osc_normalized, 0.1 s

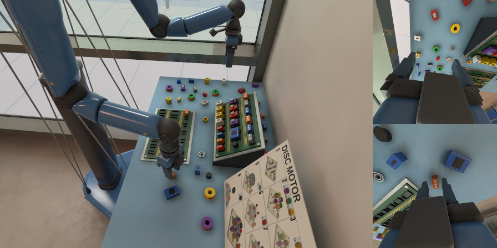R 349 -264 37, 0 0 -100, -48 -88 0, 36. L 550 275 207, 0 0 -100, 0 -100 0, 94. Base. Camera 452 -717 761, -8 69 -72, 99 10 0

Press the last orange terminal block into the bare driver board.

[0.004, -0.002, -0.020, 0.000, 0.000, 0.000, 0.23, 0.000, 0.000, 0.000, 0.000, 0.000, 0.000, -1.00, 0.000, 0.000, 0.000]
